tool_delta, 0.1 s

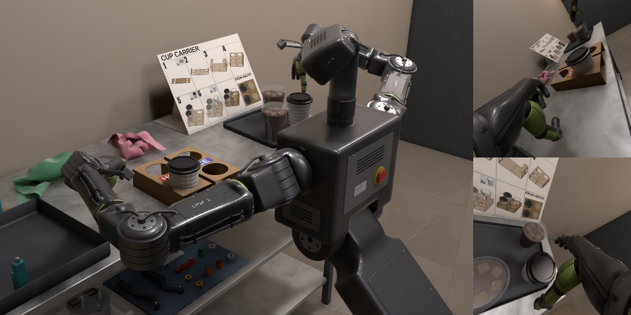R 219 669 1956, 0 100 0, -12 0 99, 96, tips 15 -23 117, 21 116 117, 4 117 119, -13 118 115, -29 114 95. L -303 730 1312, 6 93 37, -16 37 -91, 30, tips 16 -16 107, 16 -78 108, 6 -43 74, -10 -40 66, -21 -39 60. Base. Camera 842, 0 44 90, 100 0 0

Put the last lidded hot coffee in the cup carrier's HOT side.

R500501506t500500500i500500500m500501500r500500500l500500500 L500500500t500500499i500500500m500500500r500500500l500500499 B500500500
